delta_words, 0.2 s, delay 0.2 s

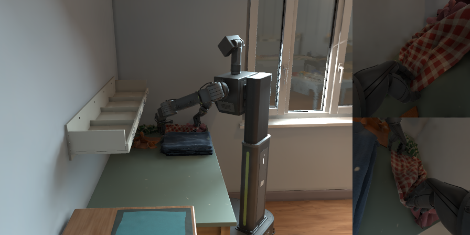R 144 789 2212, 8 99 -7, -75 11 65, 0, tips 14 40 104, 19 44 106, 4 39 106, -10 39 103, -23 40 92. L -116 851 2212, 0 100 0, 3 0 -100, 30, tips 12 -18 105, 17 -60 106, 4 -61 106, -10 -61 102, -23 -63 92. Base. Camera 867, -1 31 95, 100 2 0

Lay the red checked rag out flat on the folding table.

Rt504534480i496476487m501489493r500500500l500500500 L down 3 close 1t500500500i501500500m500500500r500500500l500500500 B500500500
